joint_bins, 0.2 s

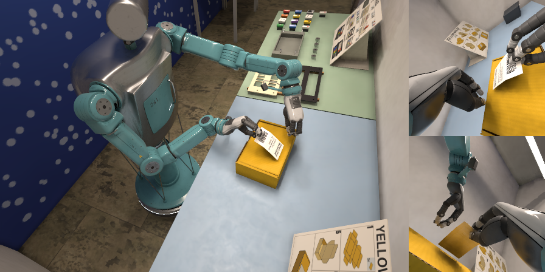R joints 28 0 -49 95 90 59 -96, 587 -29 927, 94 -15 -31, 31 -7 95, 0, tips 15 41 123, 21 51 125, 4 52 125. L joints 83 8 -48 50 68 -68 -28, 684 35 913, 4 -6 -100, -55 83 -7, 6, tips 15 -36 125, 21 -57 125, 4 -57 125. Torso joints 227. Base. Camera 688 -598 1590, -33 57 -75, 91 39 -11

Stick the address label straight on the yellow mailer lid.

129 128 128 126 127 128 132 1 128 128 128 128 128 128 128 128 128 128 128 128 128 128 128 128 16 128 128 128 128 128 128 128 128 128 128 128 128 128
